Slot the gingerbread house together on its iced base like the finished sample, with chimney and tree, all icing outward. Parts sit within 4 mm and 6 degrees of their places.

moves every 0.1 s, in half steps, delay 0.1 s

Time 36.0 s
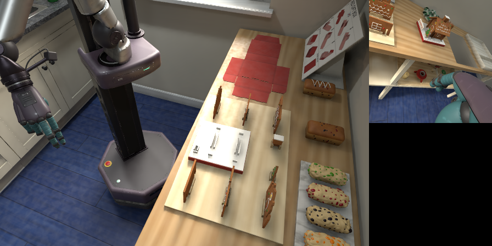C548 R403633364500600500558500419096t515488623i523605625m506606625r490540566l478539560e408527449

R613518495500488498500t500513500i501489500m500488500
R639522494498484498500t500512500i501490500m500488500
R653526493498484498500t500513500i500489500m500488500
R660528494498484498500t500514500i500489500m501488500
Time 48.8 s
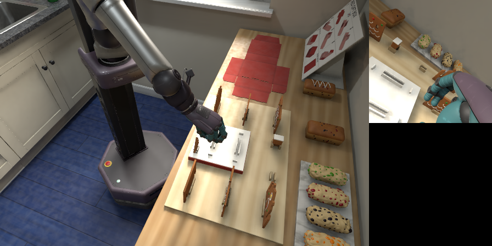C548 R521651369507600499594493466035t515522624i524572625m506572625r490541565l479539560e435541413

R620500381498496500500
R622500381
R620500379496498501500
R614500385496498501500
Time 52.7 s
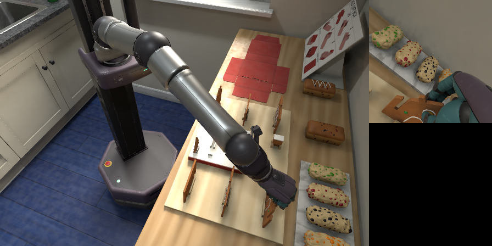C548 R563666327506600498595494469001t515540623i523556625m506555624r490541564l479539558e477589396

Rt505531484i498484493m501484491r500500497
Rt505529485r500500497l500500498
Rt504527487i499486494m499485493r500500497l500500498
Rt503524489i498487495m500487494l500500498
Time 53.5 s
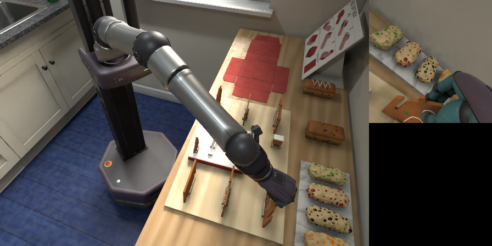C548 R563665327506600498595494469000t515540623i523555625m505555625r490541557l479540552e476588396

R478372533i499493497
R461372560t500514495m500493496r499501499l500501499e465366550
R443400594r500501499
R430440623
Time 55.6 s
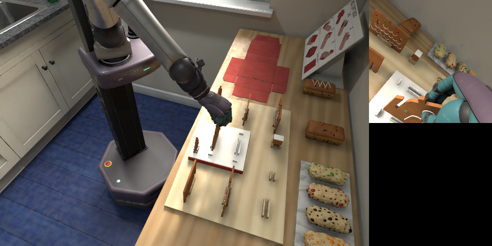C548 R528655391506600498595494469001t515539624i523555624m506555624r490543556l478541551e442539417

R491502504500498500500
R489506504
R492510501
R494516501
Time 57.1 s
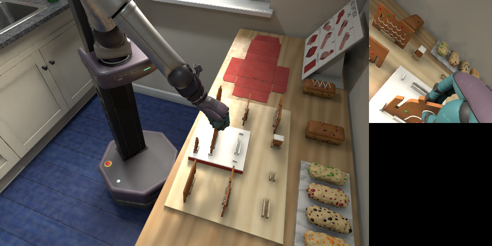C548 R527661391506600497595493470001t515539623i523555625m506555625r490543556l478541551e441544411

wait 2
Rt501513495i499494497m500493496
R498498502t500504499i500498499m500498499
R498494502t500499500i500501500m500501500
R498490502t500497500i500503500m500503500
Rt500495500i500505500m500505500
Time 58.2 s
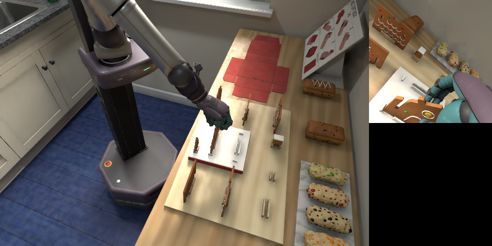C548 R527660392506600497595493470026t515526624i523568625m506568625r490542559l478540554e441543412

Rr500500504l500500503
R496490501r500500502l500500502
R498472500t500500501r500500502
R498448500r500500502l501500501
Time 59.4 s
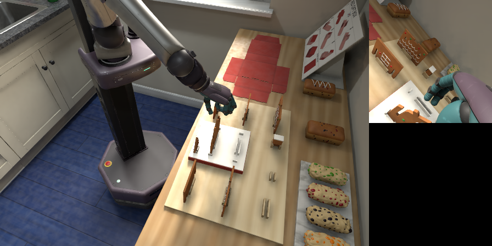C548 R527648397506600499600494504036t514521625i524572625m507573626r490540566l478539559e437538419

R505506546502416500500
R505506546500414500500
R505506546500416500500
R505506546500416500500
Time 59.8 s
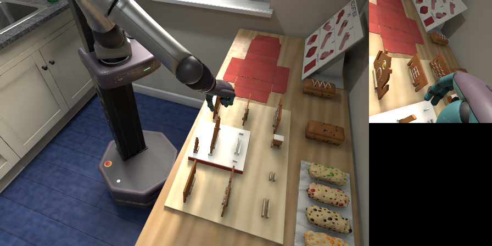C548 R528649405506600502586494551036t514521625i524572625m507573626r490540566l478539559e437544410

R507506546500416500500
R507504546500416500500
R505504546500416502500
R505504546500416502500
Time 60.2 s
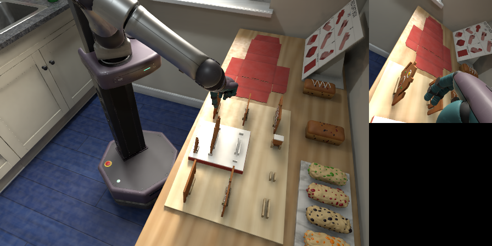C548 R530650412504600504551494586036t514521625i524572625m507573626r490540566l478539559e443551403

R505506546500416502500
R505506546500414502500
R507506546500416502500e580540503
R507504546500416500500e582536513
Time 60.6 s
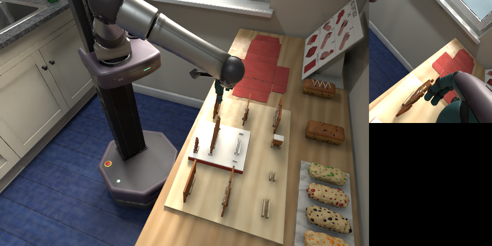C548 R531651420501600505504495600036t514521625i524572625m507573626r490540566l478539559e454559400

R507504546500416500500
R507504548500416502500
R507504548500416502500
R507504548500416502500
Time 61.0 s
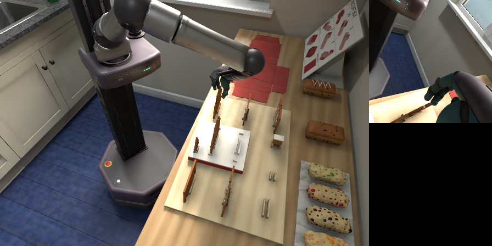C548 R532652428498600505456494590036t514521625i524572625m507573626r490540566l478539559e467564403

R505504546500416500500
R505504546500416500500
R506504544498420500500
R505504538498430500500
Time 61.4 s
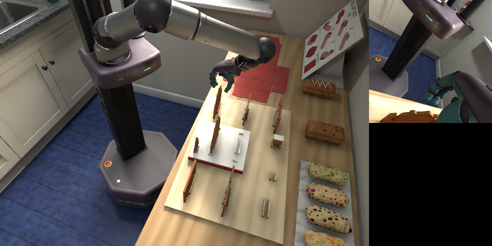C548 R533653435495600504419494558036t514521625i524572625m507573626r490540566l478539559e479568409

R503502528498448500500
R499500518500468500500
R498500509500484500500
hold
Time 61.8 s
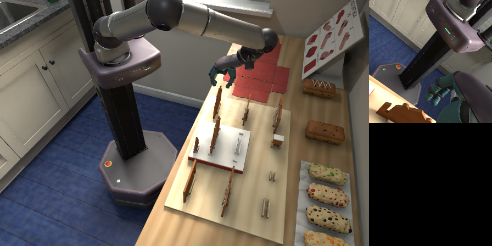C548 R535653440494600502405494532036t514521625i524572625m507573626r490540566l478539559e486570415

hold
hold
R498512498500500502500
R497528496501500506500
R495550497501500508500
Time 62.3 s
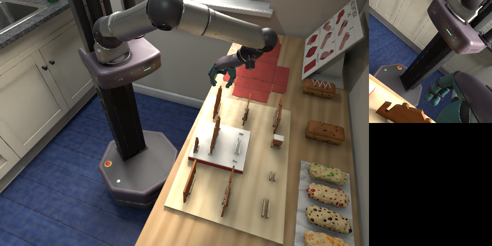C548 R535654440494600502405494531036t514521625i524572625m507573626r490540566l478539559e486570415

R495560497501502508500t501507500i500494500m500494500
R494556499i500490500
R494542499t500507500i500495500m500494500
R494524501t500506500i500495500m500494500
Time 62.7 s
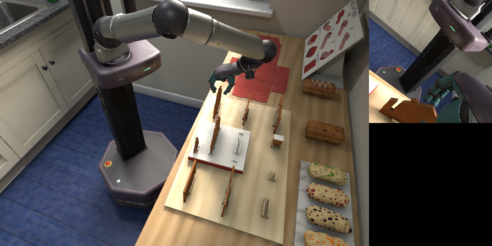C548 R534663439490599503406489531027t515526625i524567625m507568626r490540566l478539559e490577414

Rt501510497i499496499m500494498r500500499
Rt500502500i500498500m500497500r500500501
Rt501511497i499495499m499494498r500500499l501501499
Rt499500501i500497500m500497500r500500501l501500500
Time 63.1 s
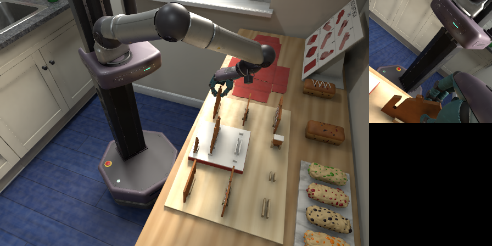C548 R534666439489599503406489531012t516534623i523562625m507562625r490540566l478539559e490578414

Rt499501501i500496501m500496501
Rt499499502i501497501m500497501l500500501
Rt500505499i500497499m500497499r500500499
Rt503523490i498488495m499489494r500500497l500501498
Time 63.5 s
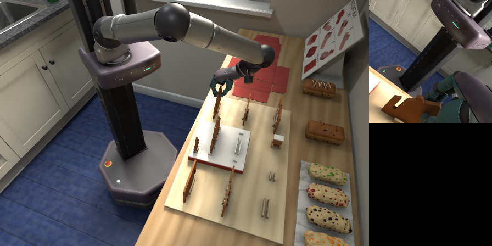C548 R534666439490599503406489531006t515536625i524557626m506557626r490540566l479539559e490578414

Rt501508497i499495498m500496498r500500499l500500499
Rt502516494i498491497m500492497r500500498l500500498
Rt503525489i497486495m499488494r500500497l500500498
Rt503524490i498488495
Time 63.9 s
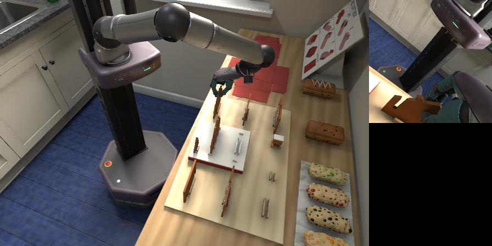C548 R534666439490599503406489531002t515539624i523555625m506555625r490540564l479539558e490578414

Rt502520492i498489496m499490495r500500497l501501498
Rt502517494i498491497m500492497r500500497l501501498
Rt502514494i498493497m501494497l501501498
R496498499t501512496i499494498m500495498r500501497l500500498
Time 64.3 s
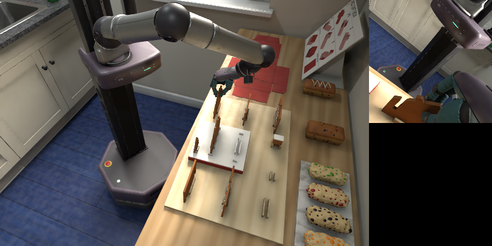C548 R534666439490599503406489531001t515539624i524555625m505555625r490540560l479540555e490578414

Rt501509497i499495498m500496498l500500498
Rt501508498i499496499r500501498l500500498
Rt501507498m500497499l500501498
Rt500506498i499497499r499501499
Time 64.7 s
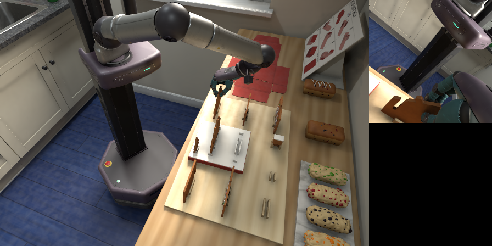C548 R534666439490599503406489531002t515538624i524555625m506555625r490541558l479541553e490578414

Rt500505498i500498499m500498499
Rt500504499m500499499r500501501l500500501
R496488501t500503499i500499499r500500503l501499503
R496470501t500505499i499497499m500497499
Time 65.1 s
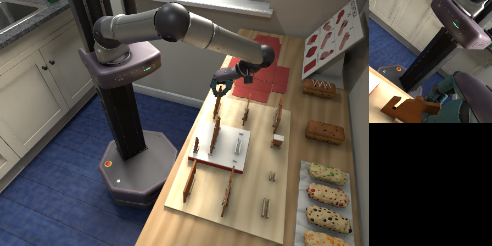C548 R534666439490599503406489531003t515538624i524555625m506556625r490542557l478541552e490578414

R498436498500502500500t501507498r500500501l500500501
R499398496500506500500t501510497i499495499m500495498r500501498l500501499
R502382487500518500500t501509497l500501498
R504392477500538500500t501507498i500496499m499496498r500501498
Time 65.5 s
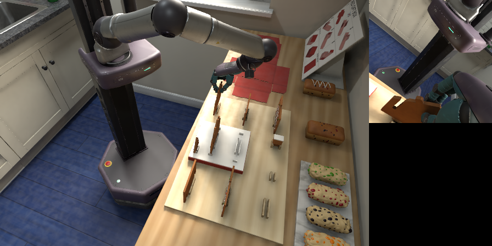C548 R534658439490599503406489532002t515538624i523555625m507556625r490542559l478541554e488574414

R505424464500558500500t500505499i500497499m499497499r500500499
R507458454498574500500t500504499i500498499m500498499r500499501l500499501
R509484449498582500500t500503499r500499502
R510496447498586500500i499499499m500499499r500499503l501499502
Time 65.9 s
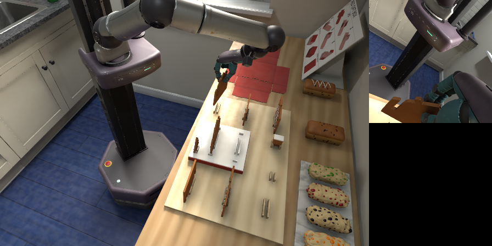C548 R535643434491599505419489557003t515537625i524555625m506555625r490542558l478541552e481567412

R510498445498588500500t500502499r500499503l501499503
R508498446498588500500r500499503
R506496446498588500500t501505499i500498500m500497499
R506496448498588500500t501510497i500496499m500496498r500501499l500500499
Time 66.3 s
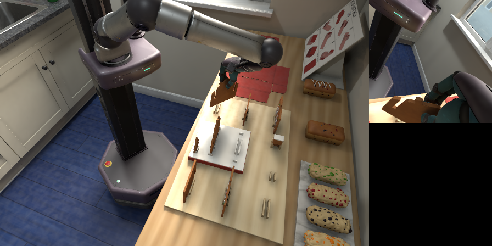C548 R537643425493599508457490590004t515537624i523555625m506556625r490541561l479540556e473566406

R508496448498588498500t501513496i499494498m500494498r500500497l500501498
R508498448498588498500t501510497i499495498m499495498r500500497
R508500446498588498500t501508498i499496499m499496499r500501497l500501498
R510500445498588498500t501506498i499497499m499497499l500501498
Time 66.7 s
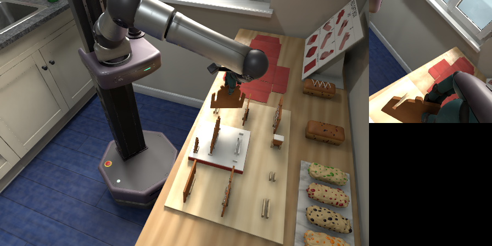C548 R539643416497600509507492599002t515538624i524555625m507555625r490541559l479541554e462561402

R510500445498588498500t501504499i499498499m500498499l500500499
R510498445498588498500t500503499r500500501l501499501
R508496446498588498500i500499499m500499499r500499503l501499502
R508496448498588498500t500502499l501499503
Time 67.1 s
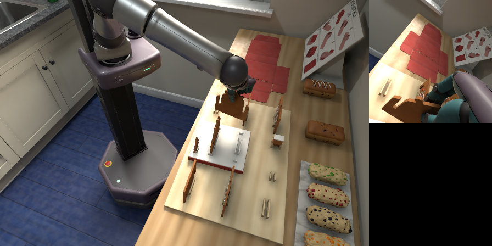C548 R541643407502600508555493583003t515537625i523555625m506555625r490542558l478541553e453555403

R508498448498588500500i500499500r500499503
R511498449498588500500t501506499i500497500m500497499
R511498449496588501500t501510497i499495499m500496498r499501499l500501499
R511496451496586499500t501511497m500495498r499500497l500500498
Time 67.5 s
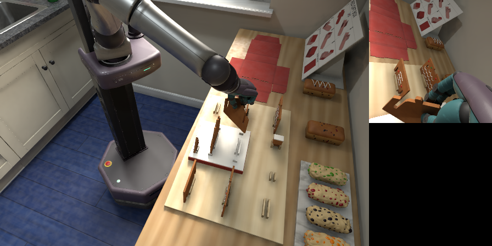C548 R543643397504600505589494545003t515537624i524555626m506555625r491541562l479540556e447548408

R509500451496586499500t501508497i499496498m500496498r500500497l500500498
R511510453496584499500t501505498i499497499m500497499r500501498l500501498
R511528459496574501500t500504499i499498499m500498499l500501499
R509552470496556501500t500503499r500501501l500500501
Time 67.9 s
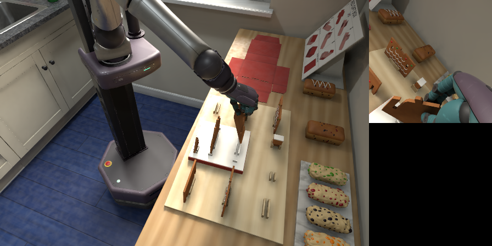C548 R545643389506600501600494496002t515538624i524555625m507555625r490541559l479540553e450542417

R504564481498536500500i500498499r500500502
R500560490m500499500r500499502
R497540496t501505499l501500501
R496520501t501507498i499497499m499497499
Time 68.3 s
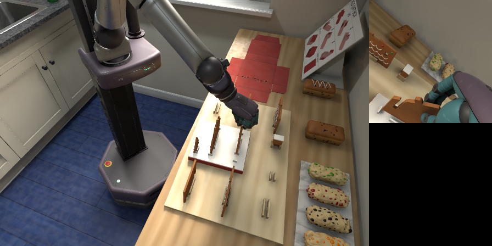C548 R547653384506600499595494470003t515537624i524555625m507555625r490542560l478540554e458543420

Rr500501499l500500499
Rt501505498
Rt501505499m500498499
Ri500498500
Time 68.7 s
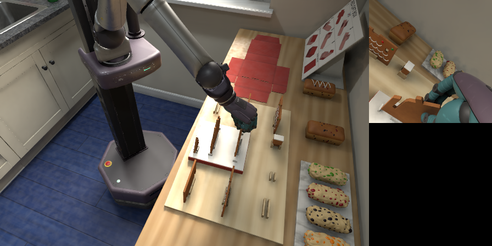C548 R547655384506600498595494470003t515538624i523555625m506555625r490542560l478540554e459544418

R498498500t501507498i500497499m500497498
R502500498500502500500t500506498
R505502493t500504499i499497499m500498499
R505504493t500503499i499498499r500499501l501500501
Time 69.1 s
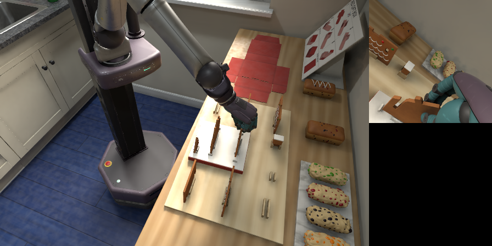C548 R547655384505600498595494470003t515538624i524555625m506555625r490542560l478540554e459545418

R501506496
R498512500m500499499r500499502l501500502
R498518500i500499500
R496522503498500498500t501506498i500498499m500497499
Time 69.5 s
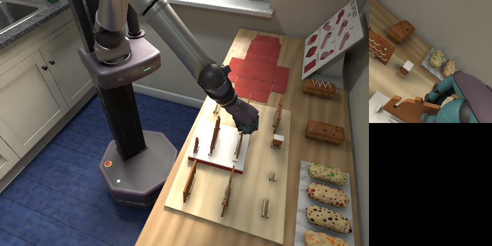C548 R548657383505600498595494469003t515537624i523555625m506555625r490541561l479540555e460546417

R496524503t501508498i500496499m500496499r500501498l500500499
Rt501509497i499495498m500495498l500500498
R496512503t501510497r500500497
R496508503t501509497r500501497l500501498
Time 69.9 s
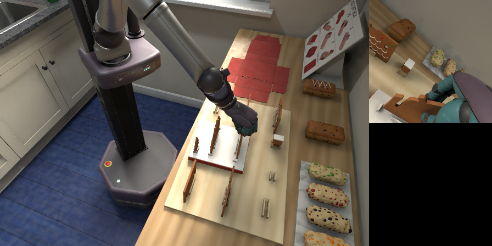C548 R548660383506600497595493469002t515538624i524555625m507555625r490542560l479540554e460547415

Ri499496499m499496499l500501498
R496508503500500500500r499501498l500501498
Rr499501498
hold
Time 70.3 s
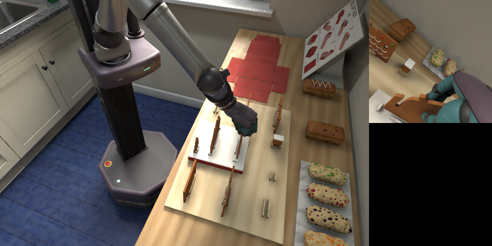C548 R548660383506600497595493469002t515538624i524555625m506555625r490542557l478542552e460547415

hold
R496498501t501507498i499496499m500496498
R496488501
R496478501t501506498
R498472500i499497499m500497499r500500501
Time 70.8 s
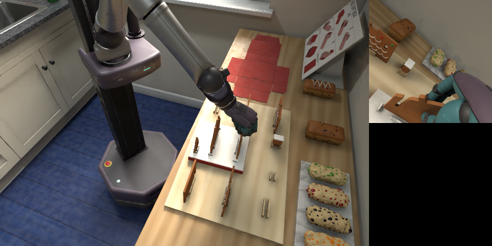C548 R548659383506600497595493469002t515538624i524555626m506555625r490543556l478542551e460547415

Rt501505499i500497499l500499501
Rt501504499i500498499m500498499r500499502l501499502
R496494501r500499502
Rt501503499r500499503l501500502
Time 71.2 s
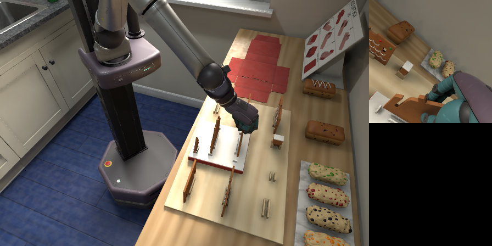C548 R548656383506600497595493469003t515537624i524555626m507555625r490542558l478541553e460545418

Rm500499499l500499502
Rr500499502l500499502
R496500501t500506499m499498499
R492502501500502500500t501508498i499497499m499496499r500500499l500501499
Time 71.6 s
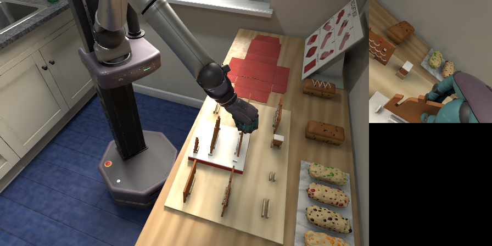C548 R548656383506600497595493469003t515537624i524555625m507556625r490541561l478540555e459545418

R490506502i499496498m499495498r500501498
R490514502t501506498i499496499m500496499r500501497l501501498
R493520503t501505499i499497499m500498499
R496526503t501504499i500498499r500500501l501500500
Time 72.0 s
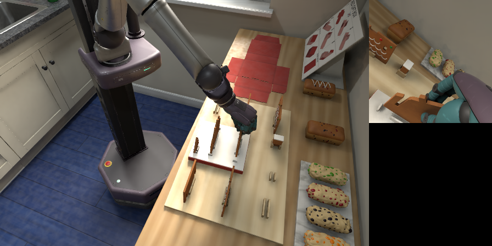C548 R547657383506600497595493468003t515538624i524555625m506555625r490542559l479541553e459545417

R500526502500500502500t500503499i500498499l500500501
R506524499501500508500t500502499m500499499r500499502l500499502
R508516499502500510500i500499500r500499502l500499502
R504510501t501503499r500499502l501499502
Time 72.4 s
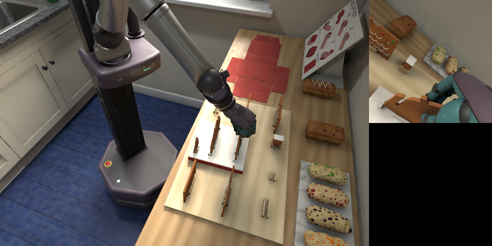C548 R547662383504600497595496468003t514537624i524555625m506555625r490541560l478540555e461548416

Rt502507498i499497499m500497499r500500501
Rt502509498i499496499m500496499r500501498l500501499
Rl500501498
Rr500500497l500501498
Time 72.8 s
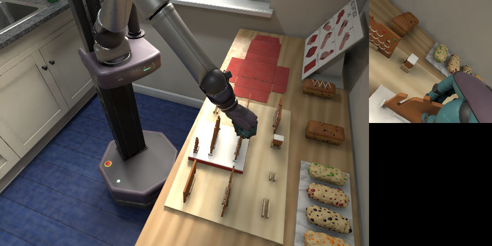C548 R548663383501600498595498468002t514538624i524555625m506555625r490541560l479540555e465548418

R498498500t502505499i499497499m500498499r500501497l500501498
R498490500t502504499r500501499
R498480500t502503499i499498499m500499499r500500501l501500501
R498472500r500499503l501499502
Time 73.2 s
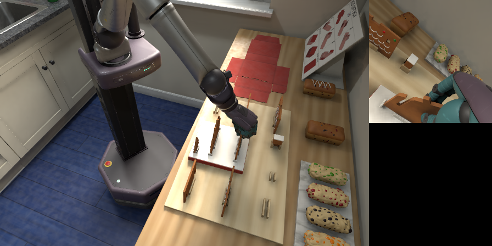C548 R548662383501600498595498468003t515537625i524555626m506555625r490542558l478541553e465548418

R496468501t501502499i500499499r500499503l501499503
Rm500499500r500499503l500499502
Rt501503499
Rt501507498i499496499m500497499
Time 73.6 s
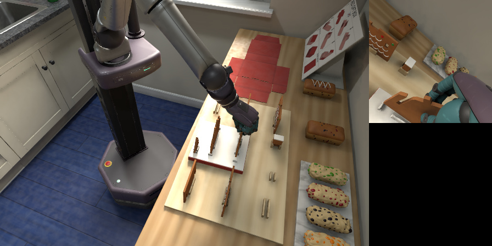C548 R548658383501600498595498468004t515537624i524556625m506556625r490541562l479540556e464545421

R498496500t501510497i499495499m499496498r500501498l500501498
Rr500500497
Rt501508497r500500497l501501498
Rt501506498r500500497l500501498
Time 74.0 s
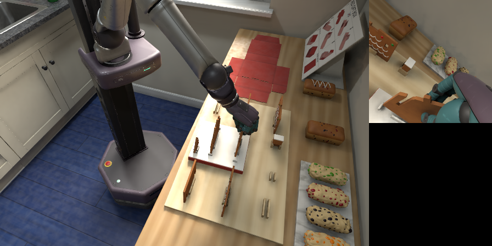C548 R548658383501600498595498468002t515538624i524555626m506555625r490541560l478541554e464545421

Rt501505499i499497499m500498499r499501498
R497500496t501505499r499501500
R499502494500498500500l501499501
R499506494t501505499i500498499
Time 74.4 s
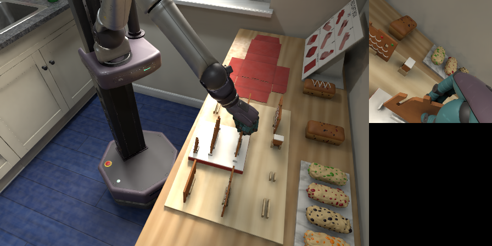C548 R548658383501600498595498468003t515537624i523555626m506555625r490542558l478541553e464545421

R497508496t501504499m500499499r500500502l501499502
R498512498t501503499r500499502
R496518503498500500500i500498500m500499500r500499502l500499502
R496526509490500500500t501502499r500499502
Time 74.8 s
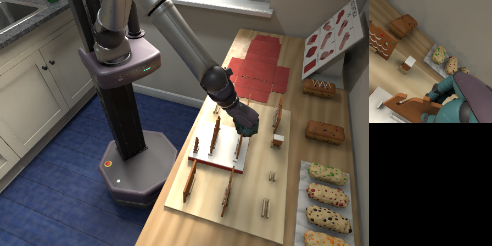C548 R548660382501600498595498469003t515537625i524555625m506556625r490541561l479540555e464546419

R494530513484500501500t500505499i499497499m500498500r500500501l500500501
R494526513486500501500t500505499
R496518509t500504499i499499499
Rm501500500
